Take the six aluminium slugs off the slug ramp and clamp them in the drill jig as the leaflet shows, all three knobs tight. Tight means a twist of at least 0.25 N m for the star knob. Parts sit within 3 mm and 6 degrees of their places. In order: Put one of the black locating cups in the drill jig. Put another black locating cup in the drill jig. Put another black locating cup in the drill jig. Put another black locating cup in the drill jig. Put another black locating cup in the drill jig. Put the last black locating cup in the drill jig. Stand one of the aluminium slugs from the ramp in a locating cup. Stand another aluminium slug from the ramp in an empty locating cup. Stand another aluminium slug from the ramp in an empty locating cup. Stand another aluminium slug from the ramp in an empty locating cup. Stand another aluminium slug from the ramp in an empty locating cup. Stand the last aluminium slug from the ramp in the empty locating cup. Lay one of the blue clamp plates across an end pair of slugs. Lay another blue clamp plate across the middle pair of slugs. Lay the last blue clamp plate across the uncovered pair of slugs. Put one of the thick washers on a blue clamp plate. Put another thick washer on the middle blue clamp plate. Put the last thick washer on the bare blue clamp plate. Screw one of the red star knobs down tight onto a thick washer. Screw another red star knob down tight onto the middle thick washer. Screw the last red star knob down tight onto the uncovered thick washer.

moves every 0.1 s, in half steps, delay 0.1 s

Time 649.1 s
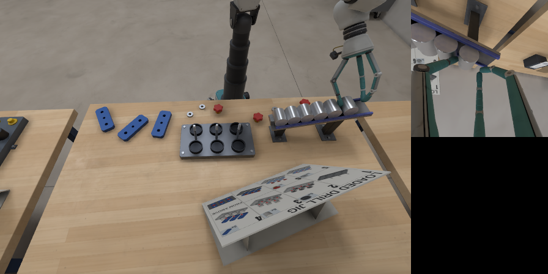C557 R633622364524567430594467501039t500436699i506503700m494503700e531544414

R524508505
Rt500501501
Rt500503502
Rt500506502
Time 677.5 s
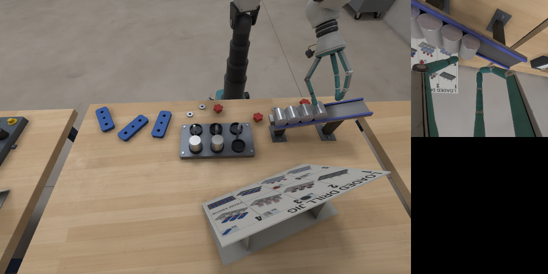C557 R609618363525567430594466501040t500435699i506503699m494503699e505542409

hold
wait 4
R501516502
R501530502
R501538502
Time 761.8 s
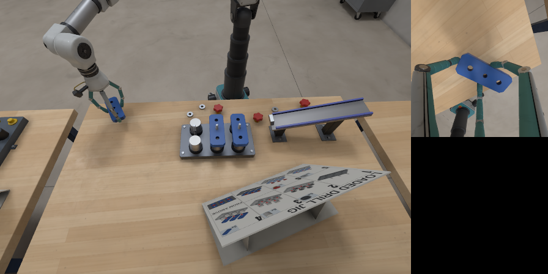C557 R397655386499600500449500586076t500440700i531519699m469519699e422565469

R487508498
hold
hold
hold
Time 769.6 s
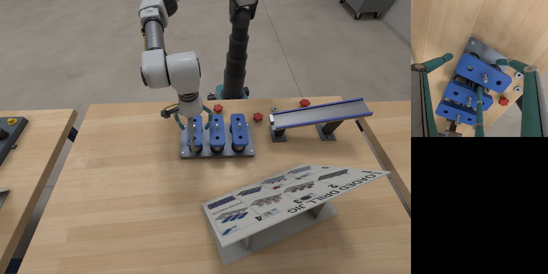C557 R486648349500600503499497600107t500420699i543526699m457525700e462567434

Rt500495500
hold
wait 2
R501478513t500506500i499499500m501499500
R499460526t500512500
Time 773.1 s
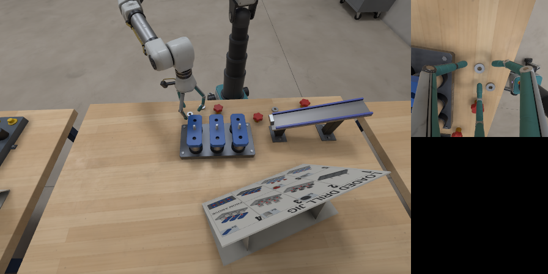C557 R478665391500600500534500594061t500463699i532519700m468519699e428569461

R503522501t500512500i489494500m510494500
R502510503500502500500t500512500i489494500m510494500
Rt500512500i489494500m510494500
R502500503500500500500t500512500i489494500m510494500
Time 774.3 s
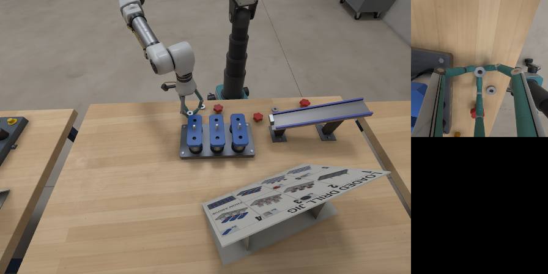C557 R478665391499600500533500594025t500482699i517510699m483510699e428568461

R499438503
R499460503
hold
hold
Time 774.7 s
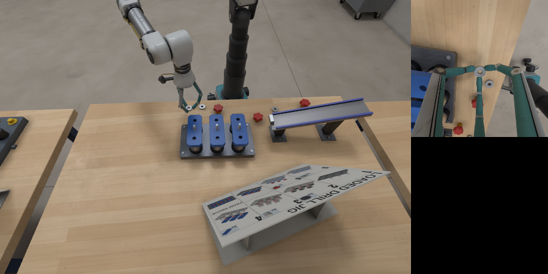C557 R477658391500600500533500594025t500482699i517510699m483510699e427566462

hold
hold
R512462497
R528430488
R555402468500498500500
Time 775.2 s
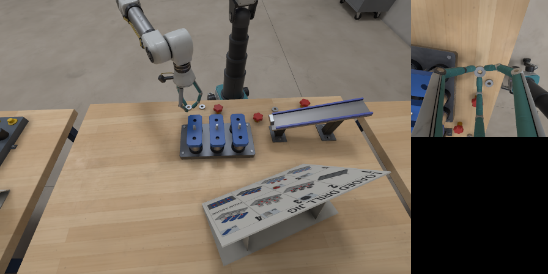C557 R478654390500600500533500594025t500482699i517510699m483510699e427565461

R579398449
R599406431500498500500
R611416420500498500500
R620428412500496500500
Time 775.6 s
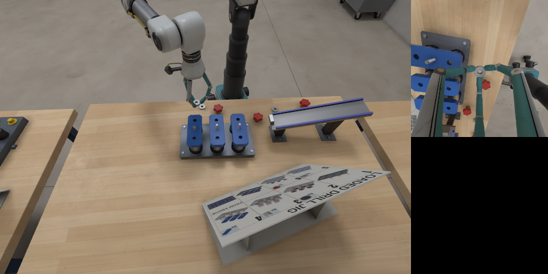C557 R492640381500600500532500595025t500482699i517510699m483510699e437563451

R626440406
R630452406498496501500e631484408
R631460408498496501500e640478414
R622468415e638480427
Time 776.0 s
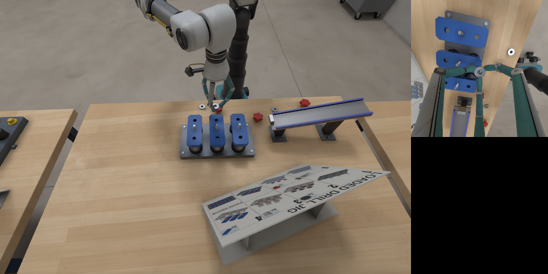C557 R509632368500600501531499595025t500482699i517510699m483510699e451562439

R608478423
R586496441
R562514459
R536530479
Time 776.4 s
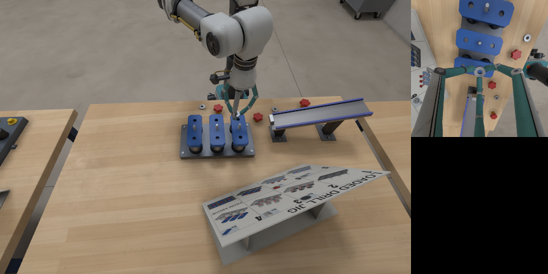C557 R527630356500600501530499596025t500482699i517510699m483510699e475559428

R516536491
R506526499
R501514502i484491494m516492494
hold
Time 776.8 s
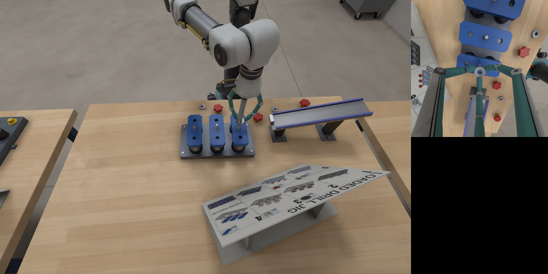C557 R529635354500600500530500596025t500482699i517510699m483510699e478562428

hold
hold
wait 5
R503504505
R505512504
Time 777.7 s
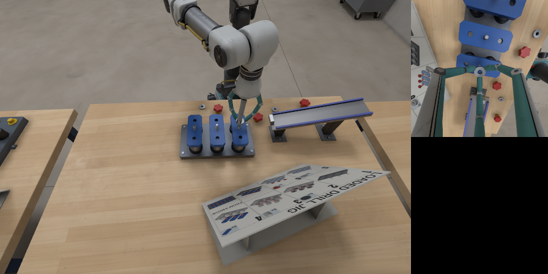C557 R529636354500600500530500596025t500482699i517510699m483510699e478562428

R505518504
R504520502
R503516501
R503514501
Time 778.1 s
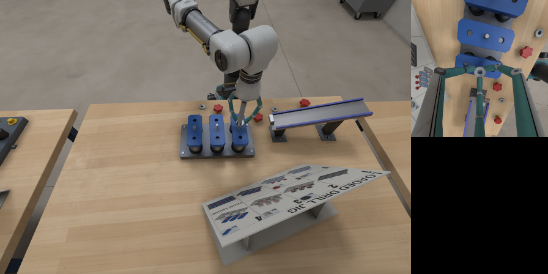C557 R529639354500600500530500596025t500482699i517510699m483510699e478563428

hold
R501504502
hold
Rm516490494
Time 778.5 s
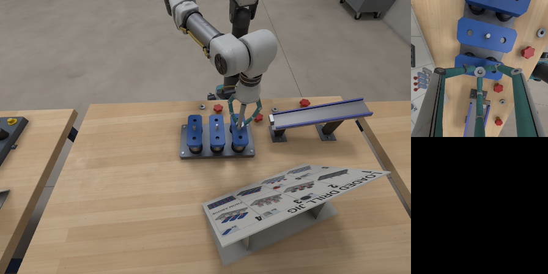C557 R529640354500600500530500596025t500482699i517510699m483510699e479564428

hold
hold
R502506503
R502516503
R504524502
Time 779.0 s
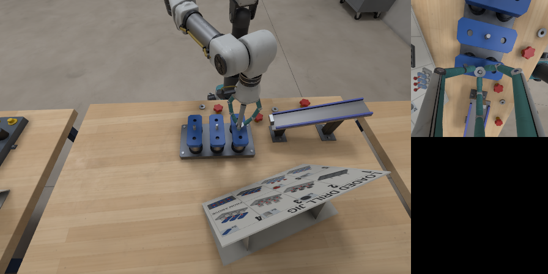C557 R529641354500600500530500596025t500482699i517510699m483510699e479565428

R504524502
hold
hold
hold
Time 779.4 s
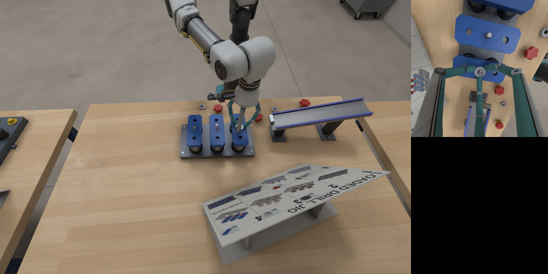C557 R529644354500600500530500596025t500483699i517510699m483510699e479566428

R502502503t500508498i487494496m512493496
Rt500503499i496498499m504498499
R502500503t500499500i501500500m499500500
R500496507t500499500i501501500m499501500
R493480516t500499500i501501500m498501500
R482462529t500498500i502501500m498501500
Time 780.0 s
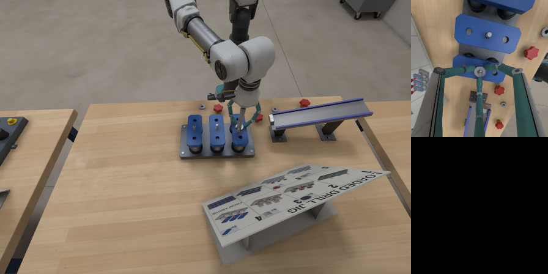C557 R529644354500600500530500596028t500480699i518511699m482511699e479566428

R465448555t500494500i505503500m495503500
R446446582500498500500t500487500i510505500m490505500
R425456606t500484501i513508501m487508501
R410466624500496500500t500483501i515508501m485509501
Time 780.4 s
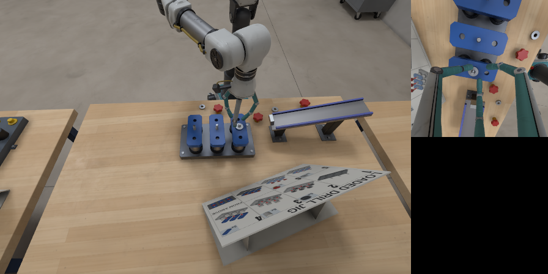C557 R523638362499600499529501596048t500469699i526515699m474515699e464563433

R403476632502494499500t500487500i512507500m488507500
R401488641502492499500
R403508640503492501500
R404534634503492501500t500499500
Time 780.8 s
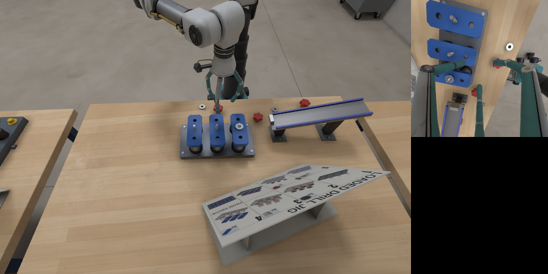C557 R508634381500600498526502597080t500453699i540523699m460523699e441562446

R416570618503492501500
R430596598
R452608569503494501500
R472606544
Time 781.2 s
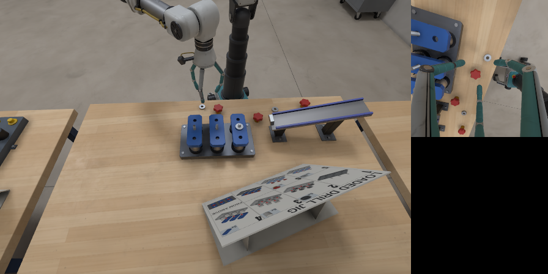C557 R494645399500600499522501597081t500453699i541523699m459524699e428565460

R490590522
R498574508
R501548502
hold
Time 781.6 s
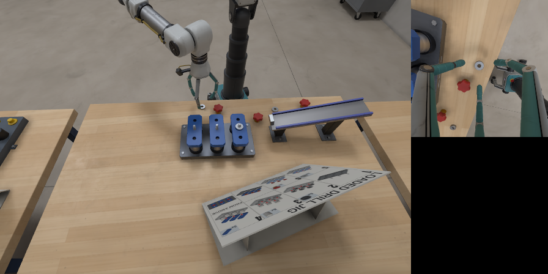C557 R492660403499600500521500598081t500453699i541523699m459524699e428568461

hold
hold
hold
hold
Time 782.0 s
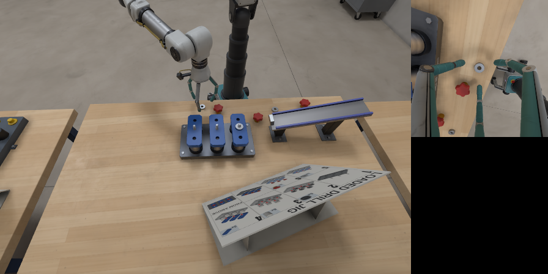C557 R492662402499600500521500598081t500453699i541523699m459524699e428569461

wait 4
R503514501t500506500i495497500m505497500e502498496
R504530502t500511500i490494500m510494500
R503540501t500512500i490494500m510494500
R503536501t500512500i490494500m510494500
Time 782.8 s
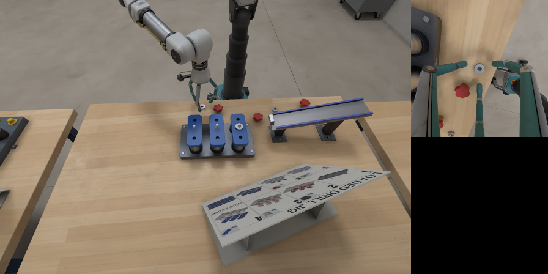C557 R492665402499600500521500598061t500463700i532518699m468518699e429569460

R503524501t500512500i490494500m510494500
R503510501499502498500t500512500i490494500m510494500
R504502502499500498500t500512500i490494500m510494500
R502498503t500512500i490494500m510494500
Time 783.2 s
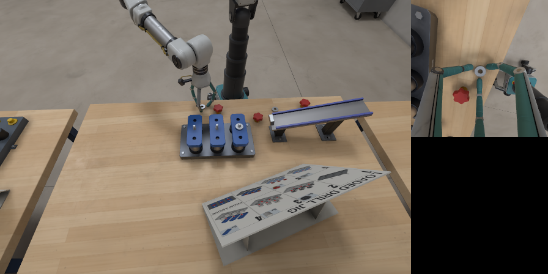C557 R492668402500600500522500598031t500479700i520511699m481511699e429570459

Rt500505500i491495500m508495500
R502500503500500500500t500503499i496498499m503498499
Rt500508497i489494496m510495496
R502500503t500514495i483491493m516491493
R503486505500498500500t500514495i482490493m517490493
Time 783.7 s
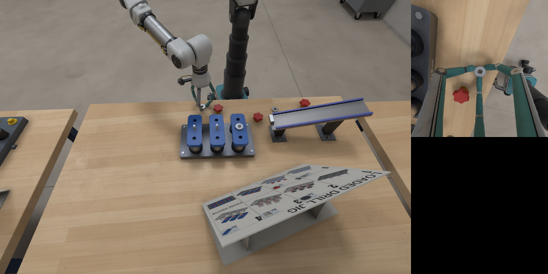C557 R492668402500600500521500598025t500482700i518510700m484510700e429570460

R503468505i482490493
R505442504
R505426504
R504438502
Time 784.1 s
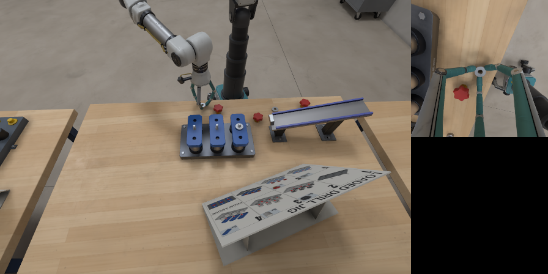C557 R493664403500600500520500598024t500483699i517510699m484509699e428568460

R502462503
hold
hold
hold
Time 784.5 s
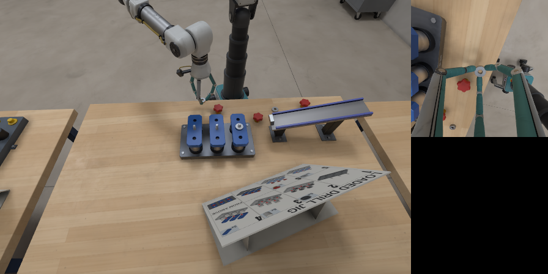C557 R493658403500600500520500598024t500483699i517510699m484509699e428567461

hold
R507468484
R513440462
R521416428
R529410402
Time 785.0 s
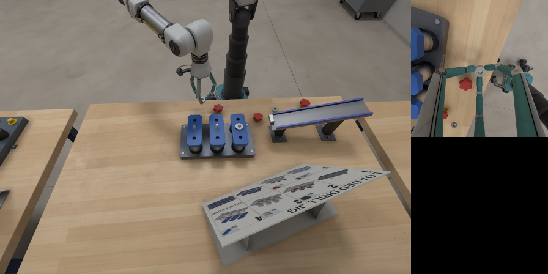C557 R494653399500600500520500598024t500483699i517510699m484509699e430566458

R536410379
R541414368
R544422361e599478412
R544428361
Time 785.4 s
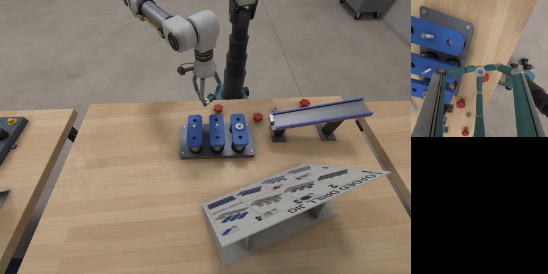C557 R499640381500600500520500598024t500483699i517510699m484509699e443564446

R541438368
R537448381
R529472407
R521496432t500512496i482489493m517491493
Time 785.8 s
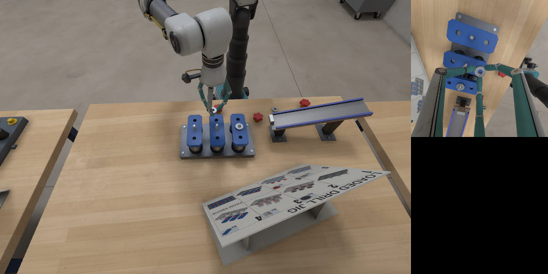C557 R505631360500600501520499598024t500483699i517510699m484509699e460560434

R513520462
R507530484
R505526497
hold
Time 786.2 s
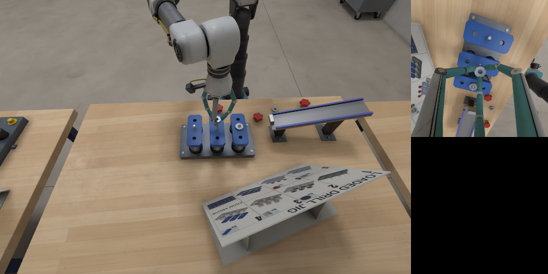C557 R508634353500600500520500598024t500483699i517510699m484509699e466561432

hold
R502498503
hold
hold
hold
